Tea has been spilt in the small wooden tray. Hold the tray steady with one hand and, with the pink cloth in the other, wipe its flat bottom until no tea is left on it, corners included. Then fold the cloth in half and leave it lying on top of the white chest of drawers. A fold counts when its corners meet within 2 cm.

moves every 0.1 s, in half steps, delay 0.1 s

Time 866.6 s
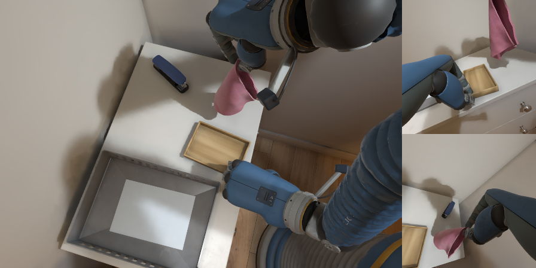C572 R522631333513598511434500575000t526562697i530589699m511571602r482569591e644544315 L528698283488595530593521469000t526438698i530412700m511428602r481431590e555540263

hold
hold
hold
hold
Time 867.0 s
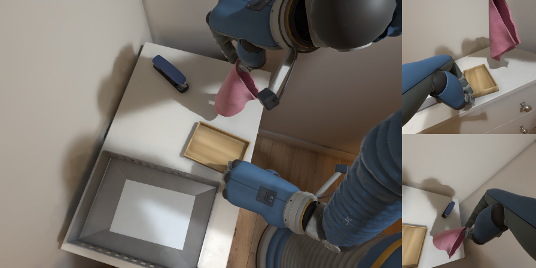C572 R522631333513598511434500575000t526562697i530589699m511571602r482569591e644544315 L528698283488595530593521469000t526438698i530412700m511428602r481431590e555540263

hold
hold
Lt502493498i501509497
hold
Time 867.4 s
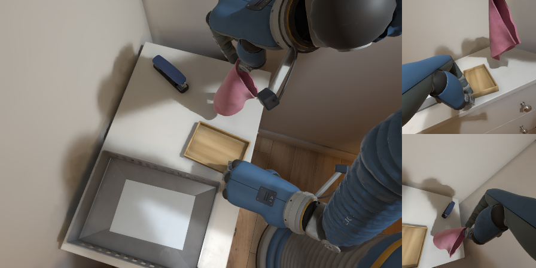C572 R522631333513598511434500575000t526562697i530589699m511571602r482569591e644544315 L528698283488595530593521469000t527438698i530412700m511428602r481431590e555540263

hold
hold
hold
hold
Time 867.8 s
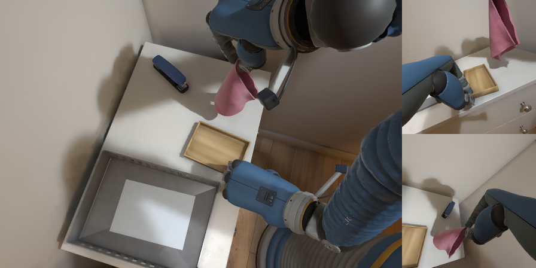C572 R522631333513598511434500575000t526562697i530589699m511571602r482569591e644544315 L528698283488595530593521469000t527438698i530412700m511428602r481431590e555540263

hold
hold
R505502496
R513522484497500499500 Lt501497499i501504499
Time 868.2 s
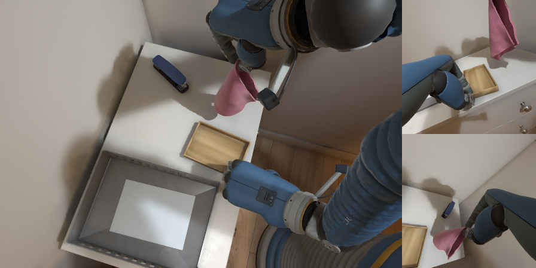C572 R522631333513598511434500575000t526562697i530589699m511571602r482569591e644544315 L528698283488595530593521469000t527438698i530412700m511428602r481431590e555540263

R523546470 Lt500501500i500499500
R531566458495500498500e499530513 L504496499t500502500i500498500
R532574460e500536517 L504492499t500503500i499497500
R527576481495500498500e500548522 L502474499t500504500i499497500
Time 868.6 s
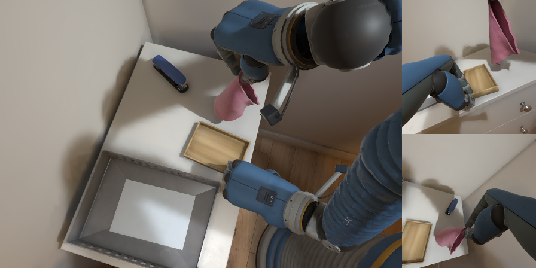C572 R525639328514599510434502575000t526562697i530589699m511571602r482569591e645545316 L529698283488595530593521469000t526440698i530410700m511428602r481431590e555540263

R520576507495500498500t502505499i501496499m500501499 L503454501t500508500i499492500m500502504r500502505
R512574536492500497500t502506498i501494498 L507440506500504500500t500512500i498488500m500500507r500502508
R507568557t501505499i500496499r500500499 L511436513500508500500i499491500m500504509r500502508
R503562568493498498500t501506498i500495498 L522444528499518503500m500501510r500501508
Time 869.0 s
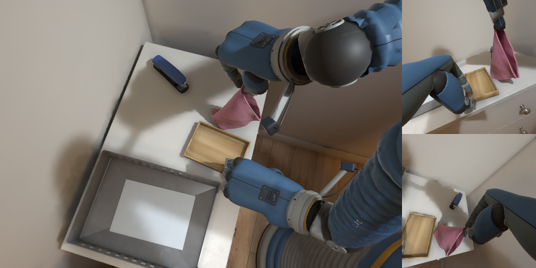C572 R528654331516599506434506575000t526562697i530589699m511572602r482569591e645553320 L529690283488595530592522468011t526452698i528398700m511430609r481433598e556531259

R502558572t502507498i501493498e501564523 L531452542499526503500m500499507r500502507e493456471
R502558572496500501500t502509497i501492498e502566521 L542464552497532503500m500498506r500501506e471470470
R504560571t502510497i502491497e502566521 L544470558497534503500r500501503e468476474
R511562567498500501500 L545472560500536504500m499500503e484478481
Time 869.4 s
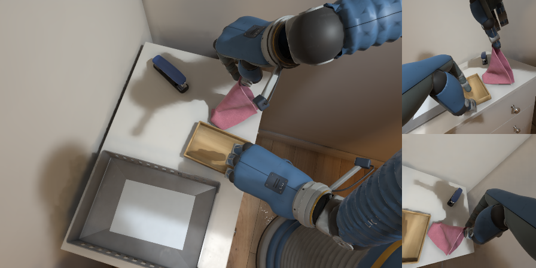C572 R528664342517598503433509574000t526563697i530588699m511572601r482569590e645562323 L535684291491595530585523453014t526453698i528397700m511430618r482435606e555524254

R519562561498500501500i501491497 L544474558499536503500e498480484
R530562555496500501500 L533480541501526502500e498488490
R536564548 Lm500500501e493496494
R539566545498498501500 L508494505502506499500
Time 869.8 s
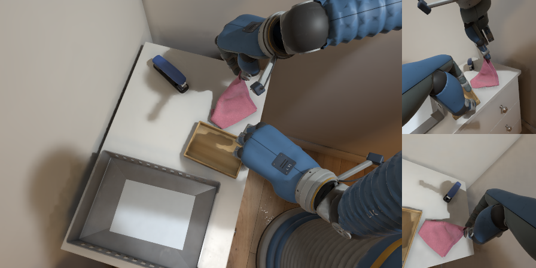C572 R531675352518598501433511574000t526563697i530588699m511572601r482569590e648570327 L540681299494595530576524440014t526453698i529397700m510430619r482436606e557521252

R538564541498498501500
R526544528
R517522515
hold
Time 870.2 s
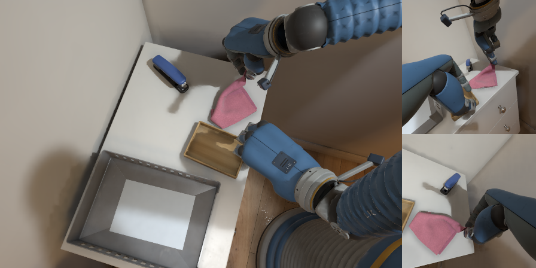C572 R536684357518598500433513573000t526563697i530588699m511572601r482569590e651574329 L541681299495595531576524439014t526453698i529397700m511430619r482436606e555521252

hold
Rt502506498i501495499m500500499
Rt501503499i500498500
R500498504500496500500m500500501r500500501 L505500524499500496500
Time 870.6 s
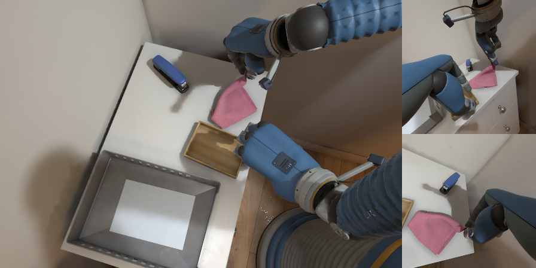C572 R536684357518598500433512573000t526562697i530588699m511572601r482569590e651574329 L541681299495595531576524439014t526453698i529397700m511430619r482436606e555521252

R495500515500486500500 L510506565498502488500
R488502524500476500500 L515512606496504480500
R486502531498470501500t502506499i501496499 L518514630495506476500
R484504532498468501500t501507498i501494498 L519516632495506476500
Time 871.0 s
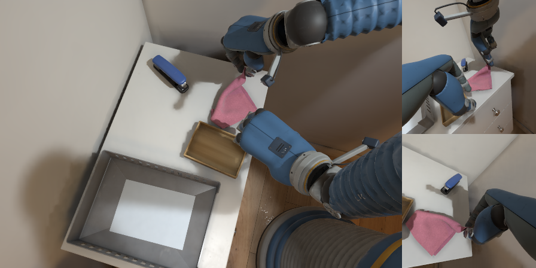C572 R535684360518598501427513567000t526562697i530589699m511572602r482569591e651576329 L543683310502596529577517438014t526453698i529397700m511430619r482436606e553521251

R486502531499468503500t501509498i501493498m500500499 L521516625496506480500
R489500526501472502500t501510497i501491497r500500499e498544501 L520522606498504484500
Rt501511497i501490497 L518530585500504489500
Rt502512496 L516538564502502495500
